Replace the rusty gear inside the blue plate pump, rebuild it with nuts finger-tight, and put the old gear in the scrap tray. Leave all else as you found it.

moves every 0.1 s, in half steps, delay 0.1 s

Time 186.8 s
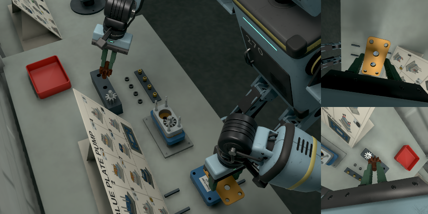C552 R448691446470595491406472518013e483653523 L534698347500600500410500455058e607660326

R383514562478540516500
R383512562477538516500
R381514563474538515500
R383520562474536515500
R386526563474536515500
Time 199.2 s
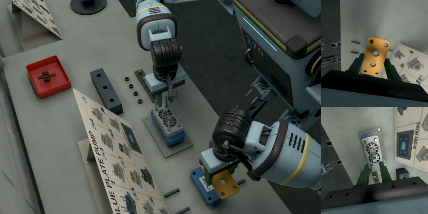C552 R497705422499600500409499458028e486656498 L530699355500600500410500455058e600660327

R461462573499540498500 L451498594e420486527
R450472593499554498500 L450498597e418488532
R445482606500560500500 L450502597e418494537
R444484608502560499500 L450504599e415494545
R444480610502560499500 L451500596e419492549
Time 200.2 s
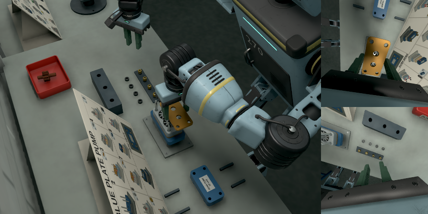C552 R469694477501600500420501560028e488653550 L503701408500600499410500455058e558657354

R472508557501560502500 L474522552
R485520532502556499500 L487528527
R494520511502542499500 L497526508
R499512503500526500500 L500516500
R500504500500514500500
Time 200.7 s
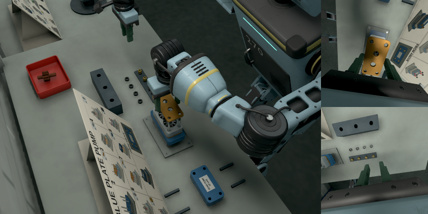C552 R465697485500600500454500589028e491655557 L500707416500600500410500455058e553660360

hold
R500500500
L500498500
hold
L498502501
L499506503
L499510503
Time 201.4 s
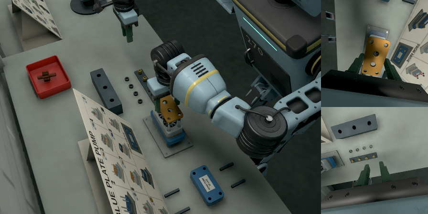C552 R465697485500600500456500590028e491655557 L499708416500600500410500455058e553660360

L500510500
L502512499
L502512499
L501510502
L498504501
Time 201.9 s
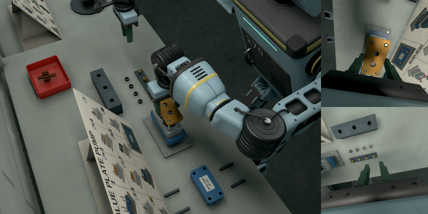C552 R465697485500600500456500590028e491655557 L500712416500600500410500455058e552662360

hold
hold
hold
L500512500
L500524500
L501530502
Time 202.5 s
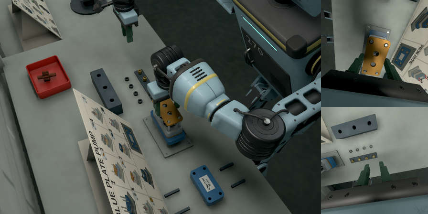C552 R465697485500600500456500590028e491655557 L499714416500600500410500455058e552664360

L501526502
L499528503
L498526501
L499518503
L501508502
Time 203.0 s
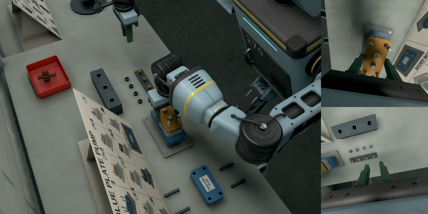C552 R465697485500600500456500590028e491655557 L499722416500600499410500455058e552668360

hold
hold
L499502503500500500518
hold
hold
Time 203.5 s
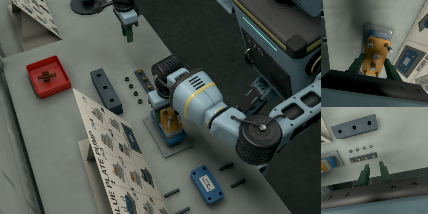C552 R465697485500600500456500590028e491655557 L499722416500600500410500456072e552668360

hold
L501492497e501488497
Re501494502 L501476497
L499462498
L500456500
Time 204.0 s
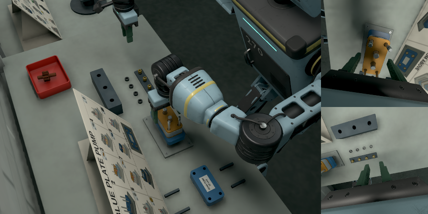C552 R465697486500600500456500590028e491654557 L499719416500600500410500455076e552666360

L498452501
L498454501
L503456492e507470497
L512458478
L526470452500500500505
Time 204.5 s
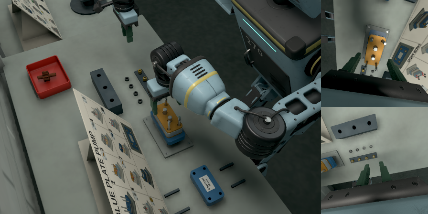C552 R465697486500600500456500590028e491653557 L500706415500600499410499456076e554658359

L542500424
L554518406502500499497
L561530398e583518424
L561536396e588518431
L558540400e588522441
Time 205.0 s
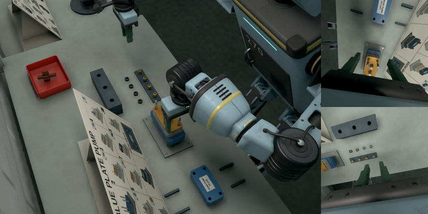C552 R465697485500600500456500590028e491653557 L513709392500600500410500455078e573662339

L556548401e589524449
L554554406
L548566419
L536570441
L521564463
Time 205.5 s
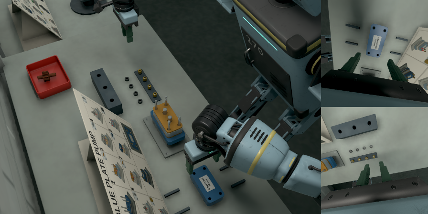C552 R466697485500600500456500590028e491653557 L527724367500600500410500455078e596670329

L508548484
L502530495
L499516498
L499508498
hold
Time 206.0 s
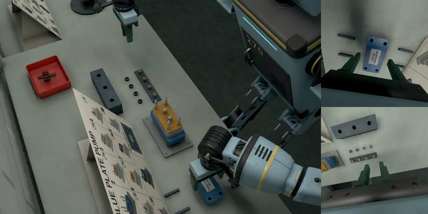C552 R465697486500600500456500590028e491653557 L529734363500600500410500456078e598674328

hold
L501504502
L501508502
L501516502
L500520500
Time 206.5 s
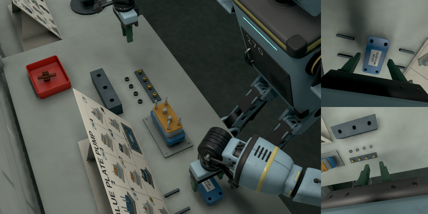C552 R465697485500600500456500590028e491653557 L529736364500600500410500455078e598674328

L500522500
L500522500
L498516501
L498508501
hold
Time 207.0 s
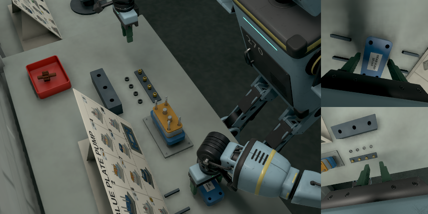C552 R465697485500600500456500590028e491653557 L529741364500600500410500455078e597676329

hold
L501500502500500500460
L501500502500500500460e497492499
L500500500500500500460
L499498498500500500460
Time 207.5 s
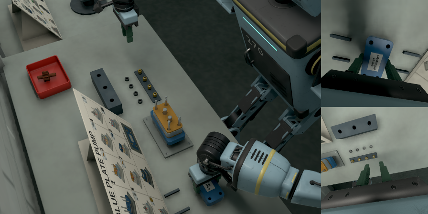C552 R465697485500600500456500590028e491653557 L529741364500600500410500455058e597676329

L499498498500500500490
L500498500500500500490
L500498500500500500490
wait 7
L499498498
hold
hold
hold
L500482500
L500462500
L497432503
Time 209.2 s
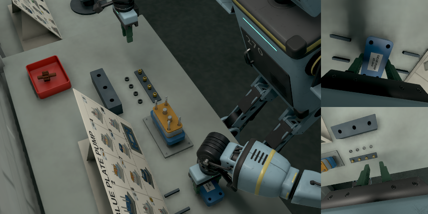C552 R465697485500600500456500590028e491653557 L529740364501600500410501455058e597675329

L494404511
L486396528
L476406547
L467418561e443462520
L460430571e432464529
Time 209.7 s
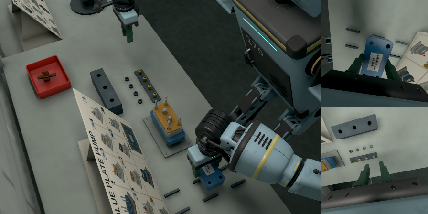C552 R465697485500600500456500590028e491653557 L525717371500600500411500455058e589666331

L455440579e426470535
L453446585e423472543
L453454585e423474550
L450456588e423470559
L450466588e425478564
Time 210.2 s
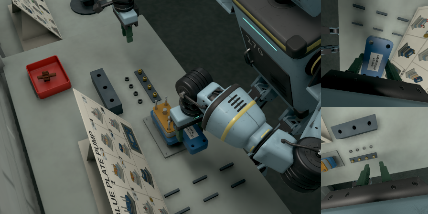C552 R465697485500600500456500590028e491653557 L513704393501600500410501455058e568658344

L449472584e432484565
L451488584e437490568
L457502574e449494560
L474516548e467506540
L489522520e488512514
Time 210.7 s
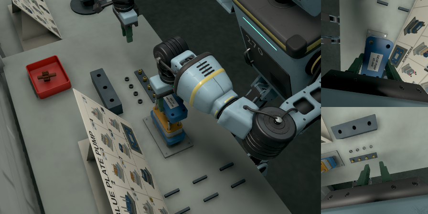C552 R465697486500600500456500590028e491653557 L500702415500600500410501456058e553657360

L497516503e497508503
L500508500e500504500
hold
hold
hold
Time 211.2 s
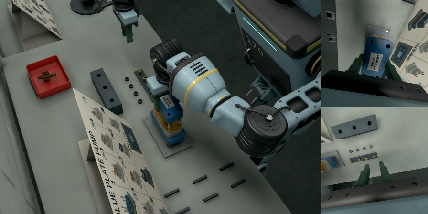C552 R465697485500600500456500590028e491653557 L499706416500600500410500455058e552659360

hold
hold
hold
L503494501
hold
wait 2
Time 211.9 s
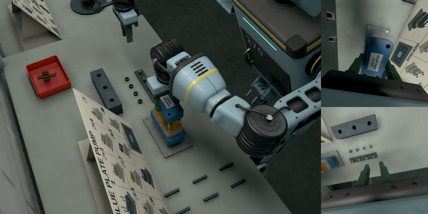C552 R465697485500600500456500590028e491653557 L499706416500600500410500455058e553659360

L501498502
L501502502
L501504502
L500502500
L500504500
L502506499
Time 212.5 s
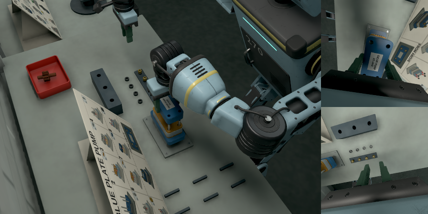C552 R465697485500600500456500590028e491653557 L499709416500600500410500456058e552661360

L502502499
L500500500
hold
L500494500498498501500
hold
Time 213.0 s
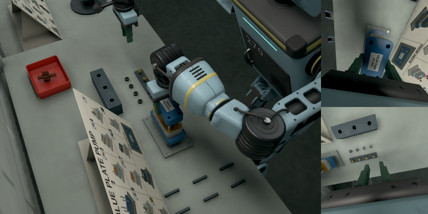C552 R465697485500600500456500590028e491653557 L499711416500600500410500455058e552662360

hold
L500508500
L501524502
L503534501
L503530501e501514497
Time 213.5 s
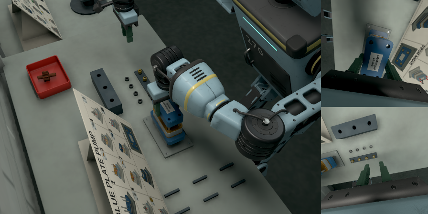C552 R465697485500600500456500590028e491653557 L499715416500600500411500455058e552665360

L502516499e500506500
L500502500
hold
hold
hold
